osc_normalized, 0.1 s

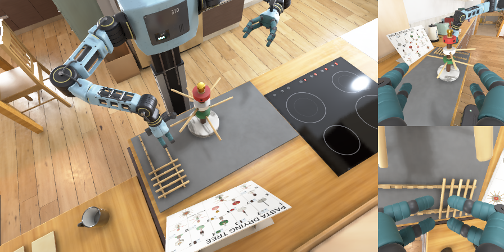R 498 -232 158, 28 3 -96, 95 12 28, 16, tips 19 -16 109, 19 16 109, -19 16 109, -19 -16 109. L 320 332 347, 41 -87 -27, -91 -42 -4, 100, tips 19 58 131, 19 -58 131, -19 -58 131, -19 58 131. Base. Camera 886 -229 939, -46 14 -88, 44 89 -9

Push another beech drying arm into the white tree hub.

[0.042, -0.057, -0.105, 0.004, -0.004, -0.035, 0.71, 0.000, 0.000, 0.000, 0.000, 0.000, 0.000, 0.000, 0.000, 0.000, 0.000, 0.000, 0.000, 0.000, 0.000, 0.000, 0.000, 0.000, 0.000, -0.79, 0.000, 0.000, 0.000, 0.000, 0.000, 0.000, 0.000, 0.000, 0.000, 0.000, 0.000, 0.000, 0.000, 0.000, 0.000]
